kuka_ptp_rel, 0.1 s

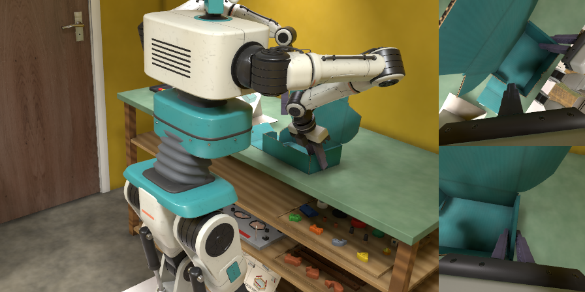R joints 92 25 -127 119 41 -69 115, 446 -122 28, 50 -6 -87, -5 -100 4, 20. L joints 104 25 -113 93 104 -68 15, 479 80 143, 1 -9 -100, -75 -66 5, 0. Torso joints 375. Base. Camera -787 -1018 722, 61 69 -40, 76 -65 4

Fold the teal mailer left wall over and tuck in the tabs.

R: PTP_REL {A1 -0.08, A2 0.01, A3 -0.04, A4 -0.03, A5 -0.12, A6 0.03, A7 0.05}
R: GRIP(17.5)
L: PTP_REL {A1 1.04, A2 2.84, A3 -2.73, A4 1.13, A5 0.04, A6 1.23, A7 4.03}
L: GRIP(0.1)
